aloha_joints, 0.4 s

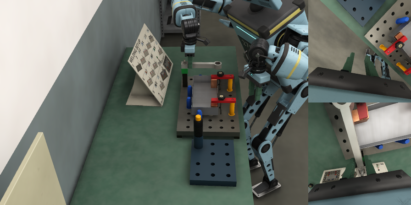R joints 141 21 -104 103 -69 80 108, 453 -50 173, 0 0 -100, 50 87 0, 27. L joints 133 77 -81 117 105 -110 42, 391 399 237, 1 0 -100, 0 -100 0, 31. Torso joints 407. Base. Camera 1217 1446 1165, -28 -76 -59, -92 39 -7
[2.319, 1.350, -1.416, 2.039, 1.827, -1.921, 0.737, 0.29, 2.454, 0.358, -1.819, 1.796, -1.207, 1.403, 1.880, 0.25, 0.407, 0.000, 0.000, 0.000]

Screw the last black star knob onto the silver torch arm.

[2.320, 1.348, -1.415, 2.039, 1.828, -1.922, 0.738, 0.29, 2.530, 0.428, -1.772, 1.791, -1.129, 1.495, 1.768, 0.25, 0.407, 0.000, 0.000, 0.000]
